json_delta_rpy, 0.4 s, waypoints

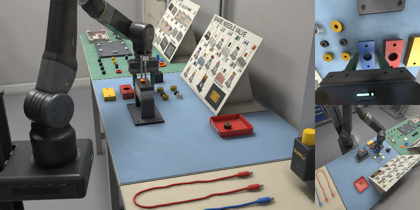R 365 292 19, 0 -1 -100, -98 -20 0, 56. Base. Camera 363 -1150 598, 3 91 -41, 100 -4 -1

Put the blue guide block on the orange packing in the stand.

{"arm": {"position": {"x": -0.2, "y": 0.0, "z": -1.8}, "rotation": {"roll": 0.3, "pitch": 0.6, "yaw": 0.0}}, "base": {"forward": 0.0, "left": 0.1, "turn_left": 0.0}}
